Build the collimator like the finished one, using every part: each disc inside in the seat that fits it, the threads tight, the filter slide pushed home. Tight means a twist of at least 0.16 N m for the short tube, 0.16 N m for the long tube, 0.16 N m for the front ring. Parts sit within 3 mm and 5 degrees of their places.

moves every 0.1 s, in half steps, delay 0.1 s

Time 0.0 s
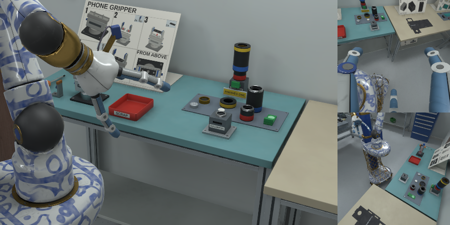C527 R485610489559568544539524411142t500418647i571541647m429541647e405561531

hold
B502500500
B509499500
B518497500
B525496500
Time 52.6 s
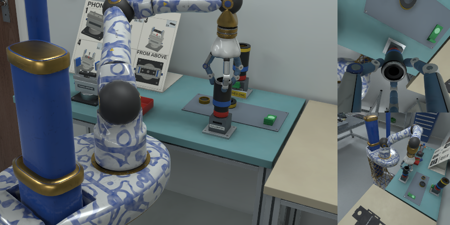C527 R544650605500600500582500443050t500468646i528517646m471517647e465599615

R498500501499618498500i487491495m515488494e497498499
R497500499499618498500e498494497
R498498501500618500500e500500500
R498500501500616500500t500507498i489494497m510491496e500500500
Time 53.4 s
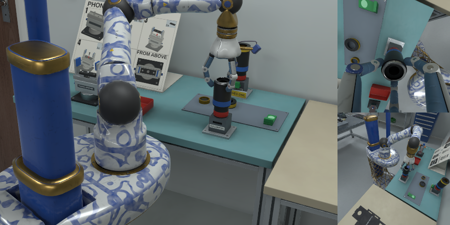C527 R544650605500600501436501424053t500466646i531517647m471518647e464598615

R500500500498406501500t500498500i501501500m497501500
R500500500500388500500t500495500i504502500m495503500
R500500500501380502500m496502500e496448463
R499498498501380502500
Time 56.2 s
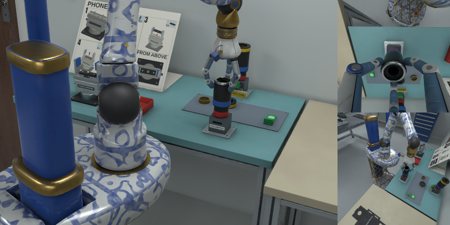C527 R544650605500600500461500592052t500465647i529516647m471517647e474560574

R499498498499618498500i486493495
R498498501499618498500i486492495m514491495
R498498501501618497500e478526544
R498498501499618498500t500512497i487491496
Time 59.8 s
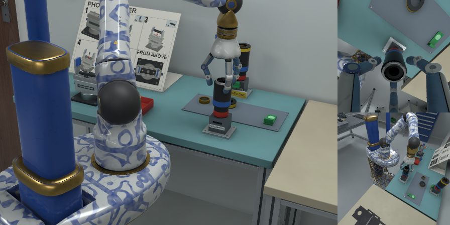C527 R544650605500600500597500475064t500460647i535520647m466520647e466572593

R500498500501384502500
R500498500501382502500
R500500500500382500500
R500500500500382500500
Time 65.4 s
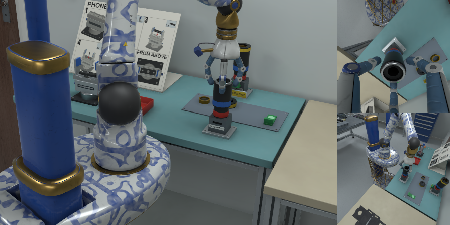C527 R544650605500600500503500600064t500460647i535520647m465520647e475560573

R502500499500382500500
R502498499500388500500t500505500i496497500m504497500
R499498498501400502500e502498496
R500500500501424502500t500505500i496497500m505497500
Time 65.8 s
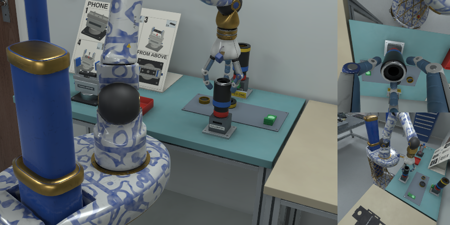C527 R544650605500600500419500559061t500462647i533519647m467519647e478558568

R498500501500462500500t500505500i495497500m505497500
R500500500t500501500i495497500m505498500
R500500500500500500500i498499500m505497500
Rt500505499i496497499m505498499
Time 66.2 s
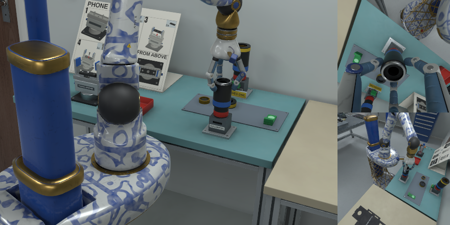C527 R544650605500600501407500536053t500465647i530517647m471517647e478558568

R500500500500516500500t500510497i490494496m510495496
R500500500500558500500t500515496i484491494m515491494
R500500500499592498500t500515495i482490493m516490493
R500498500499604498500e486506523
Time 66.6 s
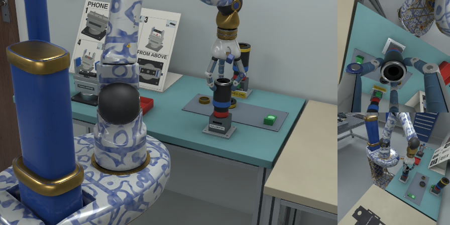C527 R544650605500600501421500561050t500466647i529516647m473516647e476559571

R499498498499608498500
R499498498500606500500
R497498499500606500500m516490494
R499498498499606498500
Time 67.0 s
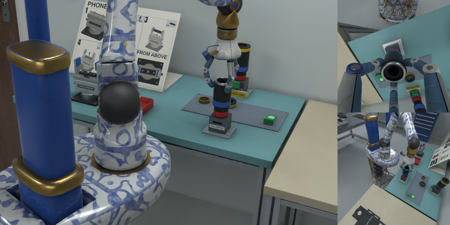C527 R544651605500600500489499599050t500466647i528517646m472516646e472562578

R498498501499606498500
R498498501499606498500
R497498499500606500500
R497498499500606500500
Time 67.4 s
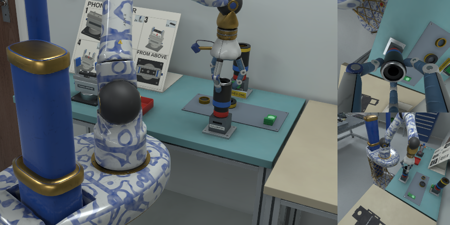C527 R545651605500600500565500576050t500467646i528517646m472516647e467569589

R498498501499606498500i485489494m517489493
R498498501499606498500
R498498501500606500500
R498498501500606500500
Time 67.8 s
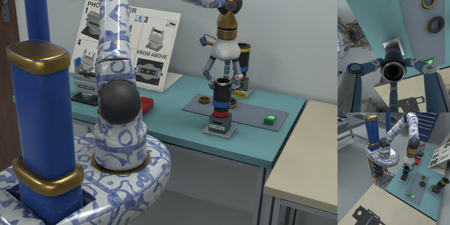C527 R545651605500600500599500516050t500467646i528517646m472516647e465575597

R498498501500606500500
R498498501500606500500e495550543
R498498501500598500500
R498498501500578500500
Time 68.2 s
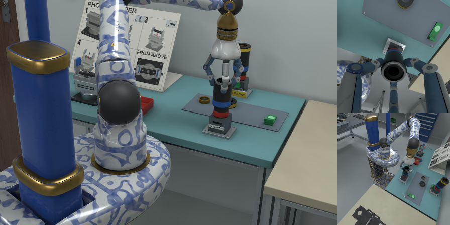C527 R545651605500600501580500440050t500467646i528517646m472516647e463585606

R498498501500562500500t500513496i485487493
R498498501500556500500e502528520
R499498503500554500500
R499498503498554501500i482490493m514487493
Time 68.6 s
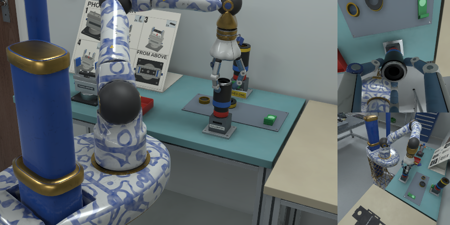C527 R544651605500600501539501408050t500467646i530516647m474518647e463592611

R501498502500550500500
R501498502500536500500t500512496i481492493m512485493
R500500500500494500500
hold
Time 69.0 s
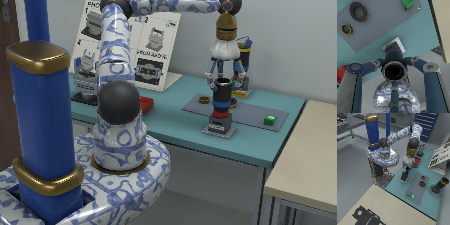C527 R544651605500600500506500400050t500468646i531516647m475519646e464596614

Ri481490493m513486493
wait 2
R498496501t500510497i485492495m512489495
R498492501t500504499i494497499m505496499
R498482501t500499500i501500500m499500500
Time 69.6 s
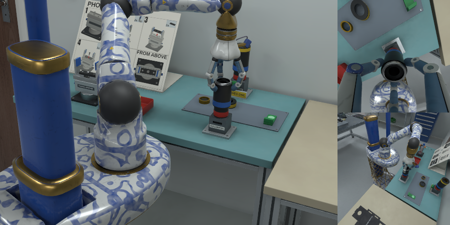C527 R544651605501600500514500401050t500467646i529517646m473517646e464595613

R500468500i501500500m499500500
R500446500t500498500i501500499m499501499e506484491
R500432504500498500500t500497500i501500499m498501499e507480489
R496442521498490501500t500494500i504502500m494504500
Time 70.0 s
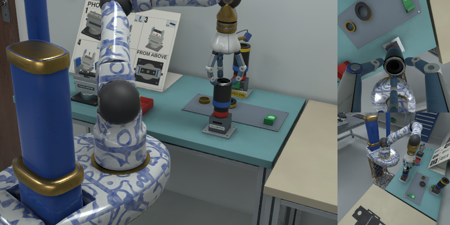C527 R544644605501600501514500401053t500466646i531518647m471517647e464592612

R493466539499480503500t500502500i498498500m501499500
R489508567501466502500t500503500i497498500m503498500
R486548588500456500500t500509499i491495498m510494498
R481582600500450500500t500502500i497499500m502498500e482536520
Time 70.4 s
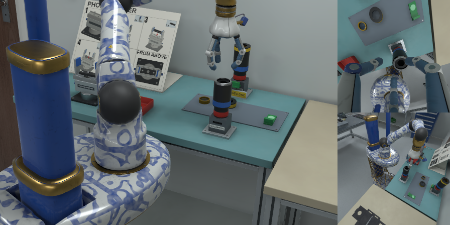C527 R542638616500600500533500406052t500466646i530517646m471517646e462591611

R481602605501448502500t500503499i496498499m504498499e488546526
R483608606501446502500t500498501i501501501m497501501e492550526
R481610605503446501500i501500501
R482602597503450501500
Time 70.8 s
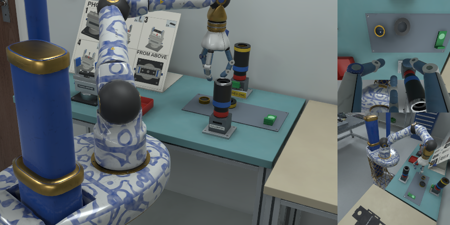C527 R538657636499600499563499422045t500469646i527516646m474515646e461599615

R483588585503458501500
R490564560504470500500
R494540536504480500500
R496520516
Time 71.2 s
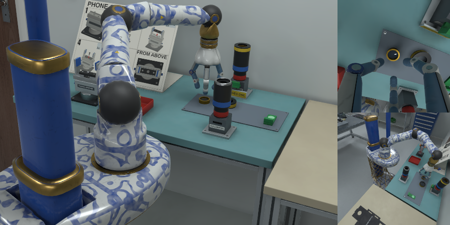C527 R535676654499600499583500445049t500467647i528516647m472516646e463609620

hold
R500500500
hold
hold
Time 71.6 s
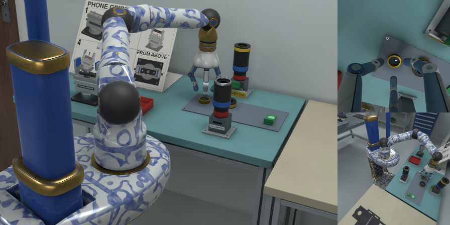C527 R534678657499600500586501448049t500467647i528516647m472516646e463610620

R502506499
R502514499
R502526499499498498500e501504502
R502532499e503500501
R502526499e503500501
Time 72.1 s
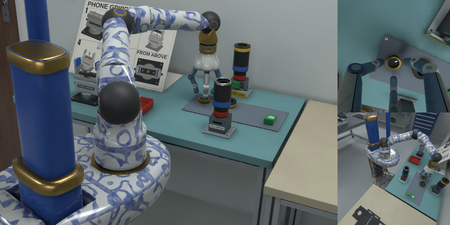C527 R534681657500600500586500449049t500467647i528516647m472516646e463611620

R500518500t500504500i497499500m502499500e500502500
R500510500t500506500i495498500m504498500
Ri495498500
Rt500506500i496497500m504498500
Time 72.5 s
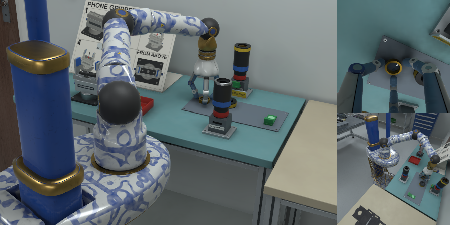C527 R535686657500600500586500449042t500471647i525515647m474515646e464611620

Rt500506500i496497500m504498500
Rt500506500i496497500m504498500
Rt500502499i497498499m502499499
Rt500505497i493496496m506496497
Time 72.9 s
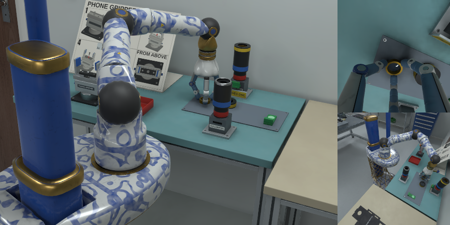C527 R535686657500600500586500449036t500475648i523514647m477514647e464611620

Rt500509496i489493495m510494496
Rt500510496i488493495m511493496
R500496500i489493496m511494496
R500486500
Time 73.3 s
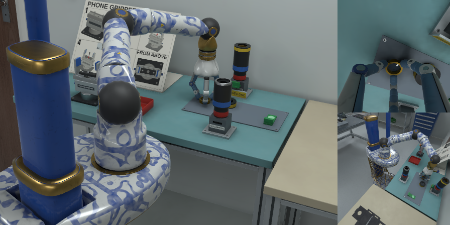C527 R535686657500600500586500449035t500476647i522513646m477513646e464611620

R500470500
R500444500
R498418501
R498400501
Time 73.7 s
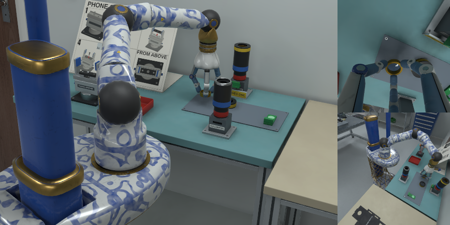C527 R535677657500600500586500449035t500476647i522513647m477513646e464608619

R501392497500498500500
R504388484500488500500
R507388465498476501500
R511396437499456503500
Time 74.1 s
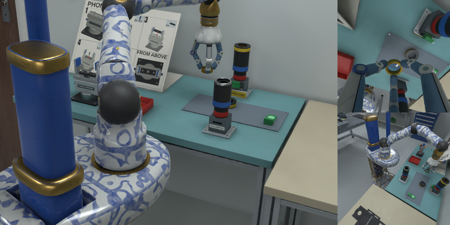C527 R535650653501600500590499457035t500476647i522513647m477513646e465594613

R515408414499436503500
R518432398498426501500
R521460392498420501500
R522482389497418502500
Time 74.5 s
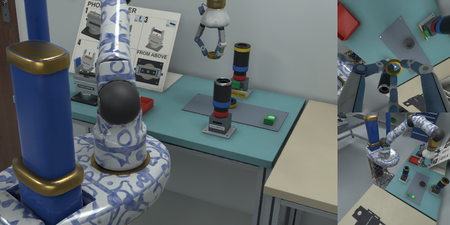C527 R539635632501600501600499509035t500476647i522513647m477513646e465578600

R522494389497420502500e505446439
R520498397498424501500e508450439
R518500410498432501500
R512500434498450501500
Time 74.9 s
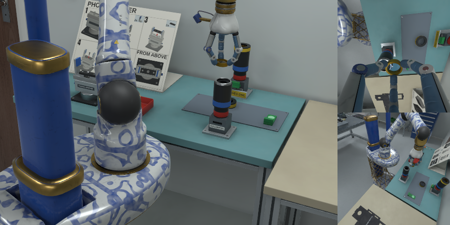C527 R544634610500600501580499561035t500476647i522513647m477513646e466567586

R507500461497470499500
R503502482497486499500
hold
hold
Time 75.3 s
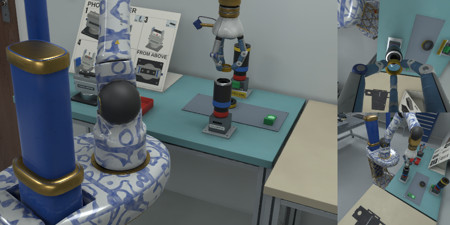C527 R545634604500600500570500571035t500476647i522513647m477513646e467564582

hold
R498506501499500498500
R498512501
R497524499500500496500
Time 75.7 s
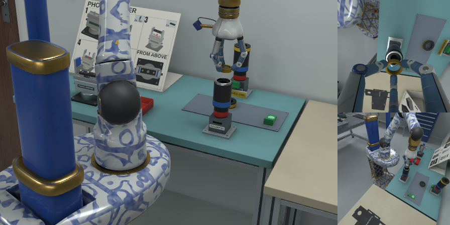C527 R545636604501600500570500571035t500476647i522513647m477513646e467564582

R496532500500500493500
R497528502501500495500
R498520501500500496500
R500514500501500497500
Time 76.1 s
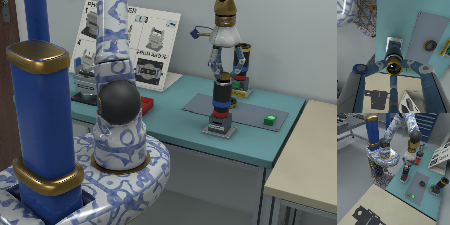C527 R544642605505600500570497571035t500476647i522513647m477513646e464565583

R497510499
R500506500
R500506500t500506498i492494497m508496497
Rt500502499i497498499m503499499
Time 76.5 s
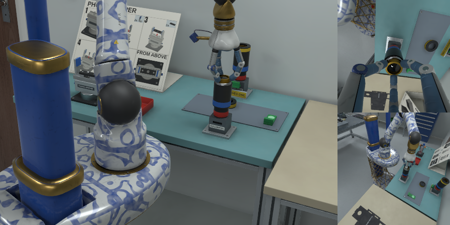C527 R544644605505600500570496571035t500476647i522513647m477513646e464565583

R500500500t500499500i501500500m499500500
Rt500499500i501501500m499501500
Rt500498500i501501500m498501500
Rt500496500i503502500m496502500
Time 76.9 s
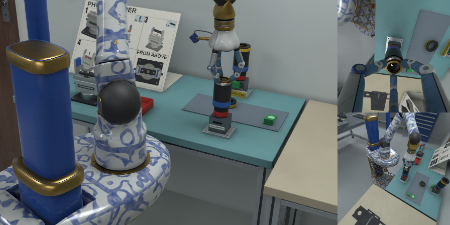C527 R544644605505600500570496571037t500474647i523514647m477514646e464565583

Rt500494500i505503500m496502500
Ri504502500
hold
hold
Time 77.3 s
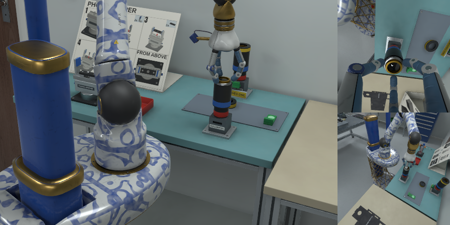C527 R544644605505600500570496571048t500468647i527516647m472516646e464565583

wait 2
R501486506500492500500t500495500i505502500m495503500
R505472516498480501500t500490500i509504500m492505500
R510462536497458502500t500491500i508504500
R514464554497436502500
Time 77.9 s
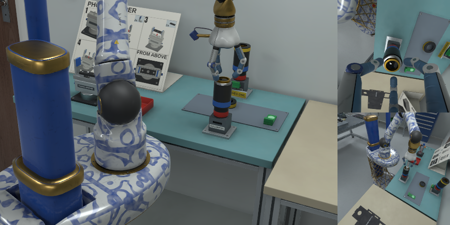C527 R545640607505600500562497578060t500462647i533518647m467519647e466564582

R518490569498418504500
R520524579498408504500
R522562583498404504500
R522590583499402505500
